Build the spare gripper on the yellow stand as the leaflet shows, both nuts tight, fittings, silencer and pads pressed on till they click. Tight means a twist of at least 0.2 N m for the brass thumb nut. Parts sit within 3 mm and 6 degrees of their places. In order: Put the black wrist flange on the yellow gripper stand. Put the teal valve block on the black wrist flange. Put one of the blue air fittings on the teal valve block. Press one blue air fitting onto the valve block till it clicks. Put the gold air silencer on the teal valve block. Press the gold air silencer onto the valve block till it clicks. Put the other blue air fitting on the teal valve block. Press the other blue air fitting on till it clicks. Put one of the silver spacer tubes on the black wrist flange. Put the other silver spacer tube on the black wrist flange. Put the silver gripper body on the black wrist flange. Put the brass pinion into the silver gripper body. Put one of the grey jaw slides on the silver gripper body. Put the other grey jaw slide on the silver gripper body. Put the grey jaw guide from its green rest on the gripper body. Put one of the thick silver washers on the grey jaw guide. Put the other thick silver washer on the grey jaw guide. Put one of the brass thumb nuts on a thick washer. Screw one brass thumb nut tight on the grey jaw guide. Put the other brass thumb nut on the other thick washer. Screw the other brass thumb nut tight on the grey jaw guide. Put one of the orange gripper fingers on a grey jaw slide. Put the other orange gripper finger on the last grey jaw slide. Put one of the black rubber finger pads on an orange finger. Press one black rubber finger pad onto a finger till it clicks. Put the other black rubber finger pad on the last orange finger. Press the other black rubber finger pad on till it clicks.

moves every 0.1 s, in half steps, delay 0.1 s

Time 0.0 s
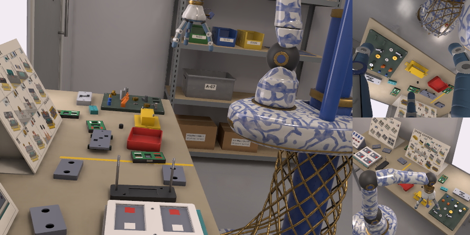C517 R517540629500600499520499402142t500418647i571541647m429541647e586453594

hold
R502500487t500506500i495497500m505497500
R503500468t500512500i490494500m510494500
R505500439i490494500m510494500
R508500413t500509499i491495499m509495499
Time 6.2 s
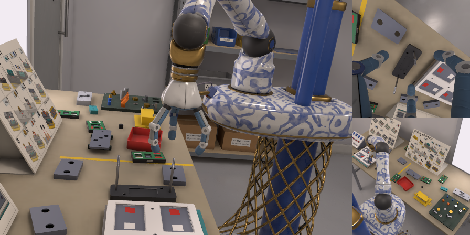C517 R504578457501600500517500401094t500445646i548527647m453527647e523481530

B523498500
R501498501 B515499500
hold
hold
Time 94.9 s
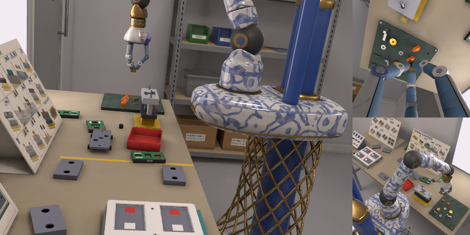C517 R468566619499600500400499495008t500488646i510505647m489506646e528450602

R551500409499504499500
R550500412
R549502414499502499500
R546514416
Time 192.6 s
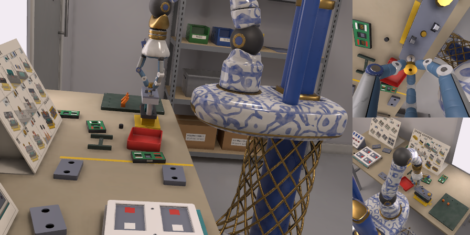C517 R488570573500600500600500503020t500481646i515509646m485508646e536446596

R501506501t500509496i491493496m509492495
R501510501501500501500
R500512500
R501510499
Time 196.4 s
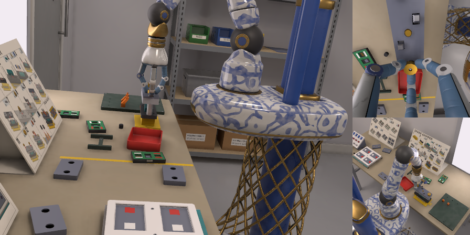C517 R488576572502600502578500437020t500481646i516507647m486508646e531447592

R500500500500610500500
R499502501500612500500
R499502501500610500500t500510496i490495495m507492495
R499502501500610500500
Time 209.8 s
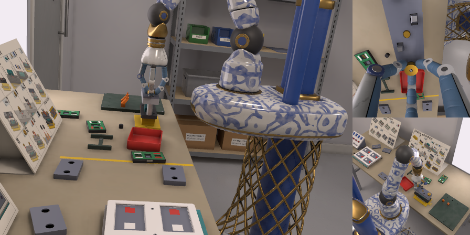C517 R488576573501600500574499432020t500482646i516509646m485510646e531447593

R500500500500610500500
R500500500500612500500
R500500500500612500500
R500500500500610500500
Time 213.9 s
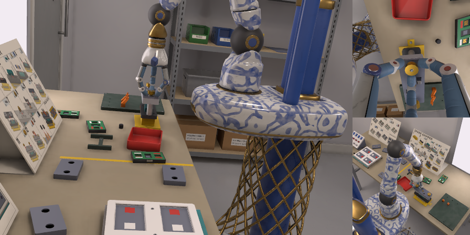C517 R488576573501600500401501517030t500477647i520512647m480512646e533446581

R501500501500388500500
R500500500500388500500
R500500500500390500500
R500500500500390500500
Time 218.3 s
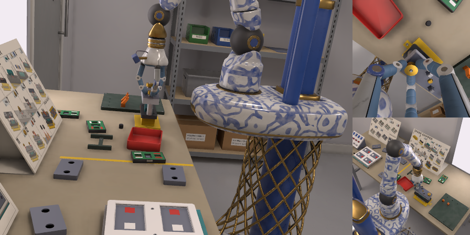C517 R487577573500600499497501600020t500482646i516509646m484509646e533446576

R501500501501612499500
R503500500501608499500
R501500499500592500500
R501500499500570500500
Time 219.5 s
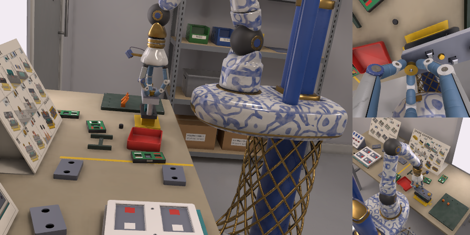C517 R488577573501600500551500586024t500480647i517510647m483509646e534447573

R501500501500396500500t500498500i502501500m498502500
R500500500500388500500t500497500i502501500m498502500
R500500500500388500500i502501500
R500498500500390500500
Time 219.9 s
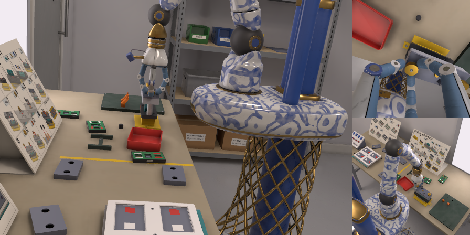C517 R488577573500600500480500598028t500478647i519511647m481511646e533446576

R500498500500388500500t500499500
R500500500499388499500
R500500500499388499500
R499500501500388500500
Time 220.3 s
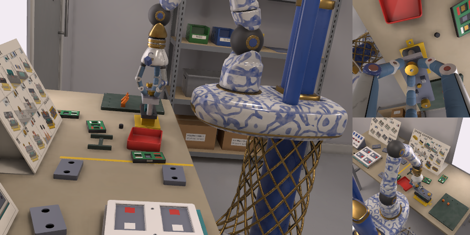C517 R488577573501600500412501548030t500477647i520511647m480511646e533446580

R500500500500390500500
R500500500500390500500
R500500500500388500500
R500498500500388500500
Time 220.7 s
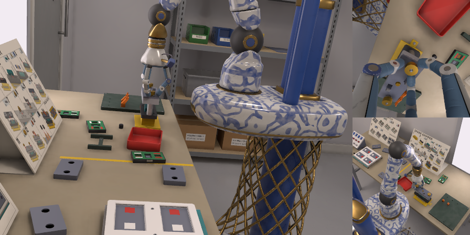C517 R488577573500600500406500465030t500477647i520511647m480511646e532446583

R500498500499390499500
R500500500499390499500
R500500500500388500500e494502524
R500500500500388500500
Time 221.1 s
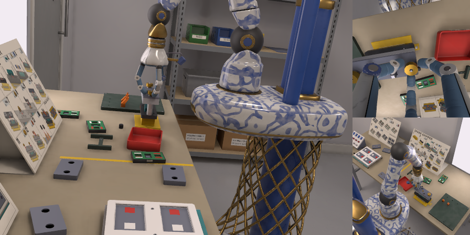C517 R488576573501600499466500406030t500477647i520511647m480511646e532447587

R500500500500390500500
R500500500500388500500
R500500500500390500500
R500500500500390500500
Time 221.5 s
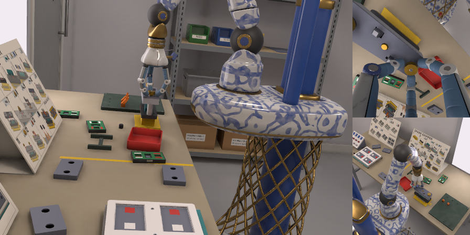C517 R488576573501600500548499412030t500477647i520511647m480511646e531447591

R500500500500388500500
R501500501500388500500
R501500501500390500500
R500500500500390500500
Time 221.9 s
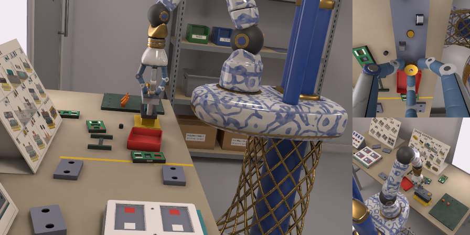C517 R488576573501600500599499489030t500477647i520511647m480511646e530448596

R500500500497392500500t500503500i497499500m502499500
R500500500499406499500t500505500i495497500m504498500e495512542
R500500500500430500500t500505500e491518551
R499500501500462500500t500505500i495497500m504498500e493514541
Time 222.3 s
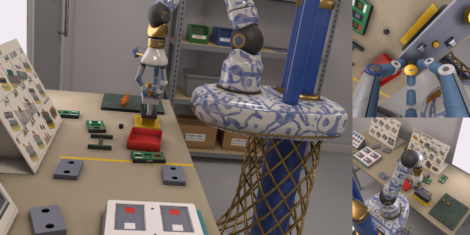C517 R488576573501600500588499548023t500480647i517510647m483510646e528451605

Rt500501499i499499499m501500500
R500500500t500504498i495496497m505498498e498504513
R500500500500504500500t500505498i495496497m506497497e496504514
Rt500505498e498504513
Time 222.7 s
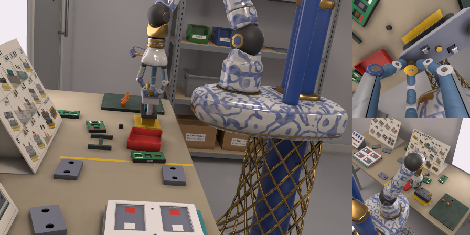C517 R488576573501600500586499551021t500481647i515510647m483510647e527453609

R500500500500508500500
R500500500500528500500
R500498500500552500500
R500498500501580501500
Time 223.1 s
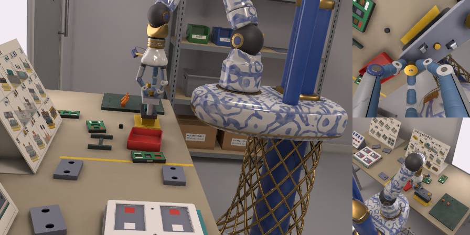C517 R488576573501600500595499531021t500482647i515509647m484510646e528452607

R500500500501600501500
R500500500500608500500t500505498i494496497m505495497
R500498500500610500500t500506498i493496497m506494497
R500498500500612500500
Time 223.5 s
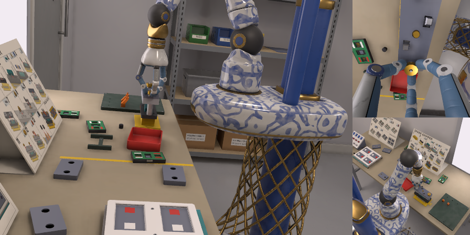C517 R488577573501600500588499453021t500482647i516509647m484510646e529449599

R500500500500610500500i492496496
R499500501500610500500t500506497
R500500500500610500500
R500498500500610500500
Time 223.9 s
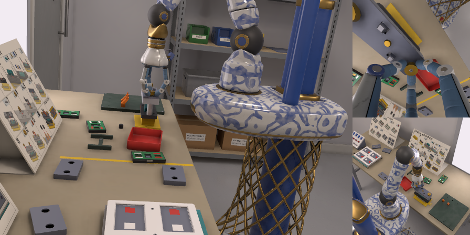C517 R488577573501600499513499401021t500482646i515509646m484510646e530448593

R500498500500610500500
R500500500500610500500
R500500500500610500500
R500498500500612500500
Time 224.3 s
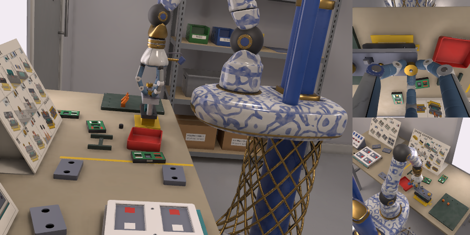C517 R488577573500600499433500425021t500482646i515509646m484509646e531447588

R501498501500610500500
R501500501500610500500
R501500501500608500500
R500498500500592500500
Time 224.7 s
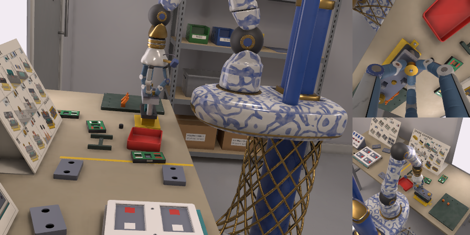C517 R488577573500600500400500498021t500482646i515509646m484510646e532447584

R500498500500570500500
R500498500500538500500
Rt500504499i495498498m504495498
R500500500500502500500i494498498
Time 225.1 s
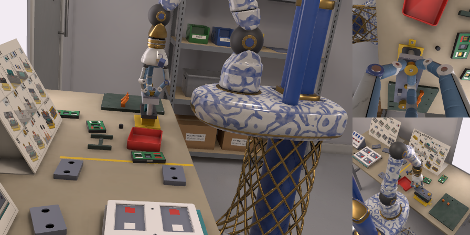C517 R488577573500600500403501523021t500482646i516509646m484510646e532447583

Rt500505498m505494497
Ri492497497m505493497
R500498500500508500500t500507497i490496496m507492496
R500498500500546500500t500508497i489495495m509491495
R501500499500588500500t500509496i488495494m509491494
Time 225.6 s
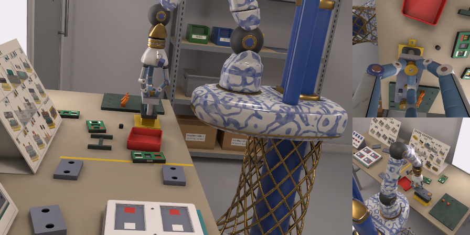C517 R488577573501600500405501530021t500482647i516509647m484510646e532447582

R501500499500606500500t500506497i492497496m505493496
R500498500500602500500i491497496m506492496
R500498500500562500500t500505498i490498496m505495497
R500500500500520500500i489500496
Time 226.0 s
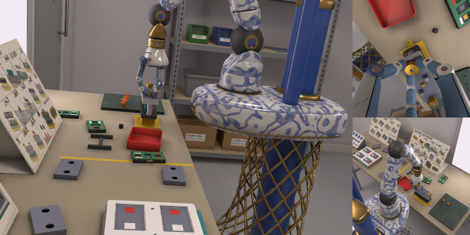C517 R488577573501600500449500586020t500482646i517506646m484509646e533447580

R501500501500504500500t500506498i488501496m506493497
Ri487501495m507492495
R501500501500504500500t500507497i485500495m509491495
R501500501500520500500
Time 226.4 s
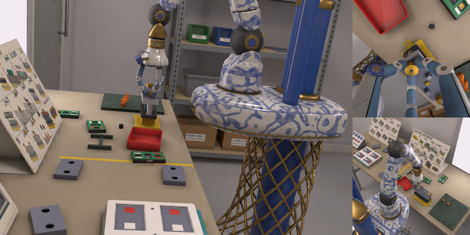C517 R488577573501600500452501588020t500483646i517506646m484509646e533447580

R501500501500540500500i485501495m508491495
R501500501500550500500t500507497
R501500501500548500500
R501500501500528500500i484502494m508490495
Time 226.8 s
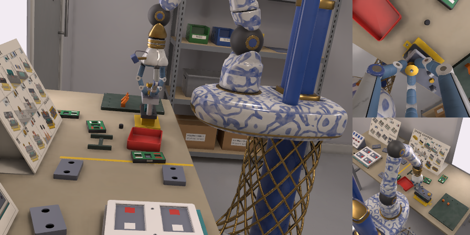C517 R487577573501600500480500598020t500483646i517506647m485509646e533447578

R501500501500510500500
hold
hold
R501500501500522500500
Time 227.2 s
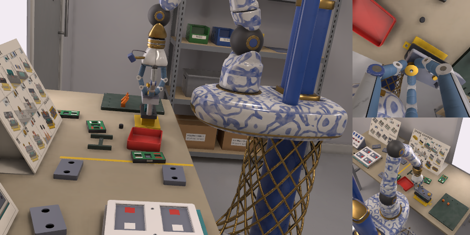C517 R487577573500600500488500599019t500483646i517505646m485510646e533447578

R501500501500544500500
R501500501500550500500m507488495
R501500501501546499500
R501500501501530499500
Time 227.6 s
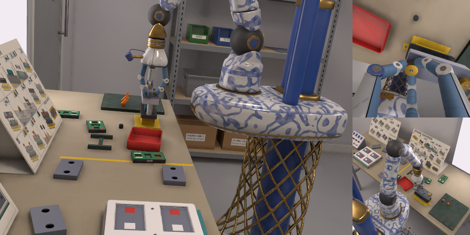C517 R487577573500600500517500598019t500483646i517505646m485510646e533447577

R503500500500512500500
hold
hold
R503500500500522500500
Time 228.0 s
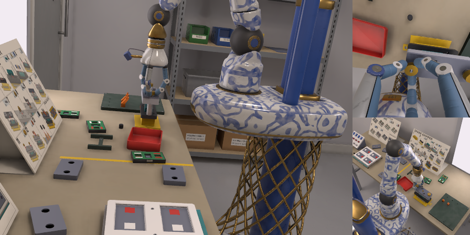C517 R487577573500600500526500597020t500483646i517504646m485511646e533447576

R503500500500544500500
R503500500500550500500
R503500500500548500500
R503500500500532500500
